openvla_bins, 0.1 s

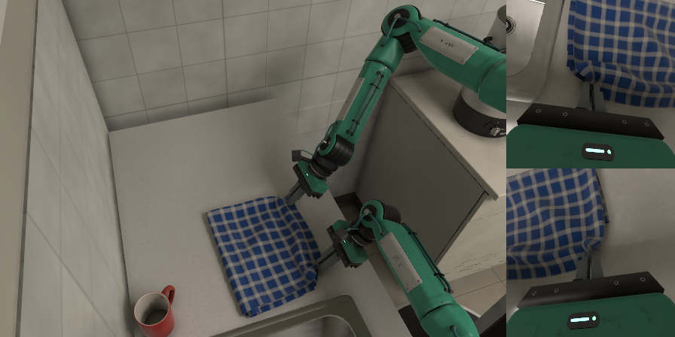R 107 91 1183, -56 67 48, -32 -71 63, 4. L 179 249 1055, -57 65 50, -30 -74 61, 6. Camera 973, 1 -66 -75

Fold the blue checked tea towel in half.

128 128 128 128 128 128 1 128 127 129 128 128 128 9
